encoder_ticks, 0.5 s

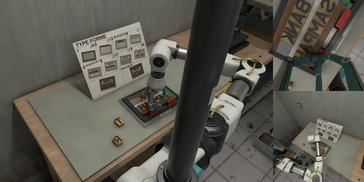R joints 87 85 -79 120 -88 94 40, 374 -352 59, 0 0 -100, -100 7 0, 0, tips 0 -2 198, 4 3 199, -3 3 199. Torso joints 319. Base. Camera -118 246 854, 53 -52 -67, -66 -75 5
3040,3011,1145,3416,1042,3119,2499,0,0,-2,198,4,3,199,-3,3,199,319,0,0,2048

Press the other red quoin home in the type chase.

3053,3055,1147,3474,1004,3063,2512,6,0,-9,199,7,4,199,-8,4,199,322,0,0,2048
